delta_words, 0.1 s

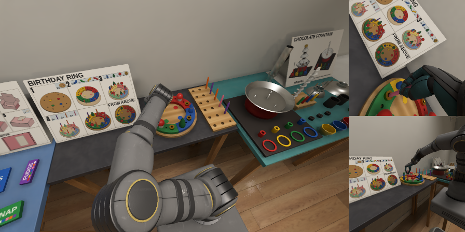R -106 498 436, 3 100 7, -55 -4 83, 0, tips 13 35 104, 17 46 105, 4 50 106. Base. Camera 617, 0 78 63, 100 0 0

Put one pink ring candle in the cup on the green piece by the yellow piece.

R left 1 down 3 close 1t498506498i500500500m500494497 B500500500
